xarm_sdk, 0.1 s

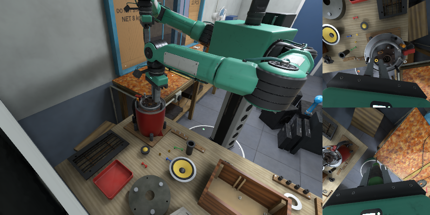R 499 -296 401, 0 0 -100, -26 -97 0, 29. L 592 23 232, 0 0 -100, 6 -100 0, 15. Base. Camera 837 516 602, -39 -69 -61, -88 46 4
right.set_servo_cartesian([498.8, -296.1, 401.5, 179.8, 0.1, -14.8])
right.set_gripper_position(224)
left.set_servo_cartesian([591.7, 22.7, 231.9, 179.9, -0.2, 3.7])
left.set_gripper_position(118)
base.move(0.0, 0.0, 0.0)

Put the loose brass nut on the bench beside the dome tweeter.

right.set_servo_cartesian([498.7, -296.2, 401.7, 179.7, 0.1, -14.8])
right.set_gripper_position(0)
left.set_servo_cartesian([591.5, 22.0, 228.0, 180.0, -0.1, -21.1])
base.move(0.0, -0.1, 0.0)
